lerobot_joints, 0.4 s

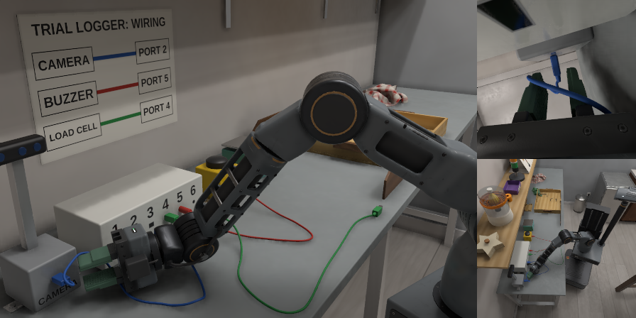R joints 46 52 91 137 55 -62, 590 -393 51, 98 -19 -11, -9 9 -99, 28. Torso joints 455. Base. Camera 752 269 481, -54 -77 -34, -82 58 0
{"j1.pos": 45.8, "j2.pos": 52.5, "j3.pos": 91.3, "j4.pos": 136.5, "j5.pos": 55.4, "j6.pos": -61.6, "grip.pos": 29, "t1.pos": 455.0, "forward.pos": 0.0, "left.pos": 0.0, "turn_left.pos": 0.0}

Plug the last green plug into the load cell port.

{"j1.pos": 45.8, "j2.pos": 42.3, "j3.pos": 108.2, "j4.pos": 139.5, "j5.pos": 60.3, "j6.pos": -66.7, "grip.pos": 29, "t1.pos": 455.1, "forward.pos": 0.0, "left.pos": 0.0, "turn_left.pos": 0.0}
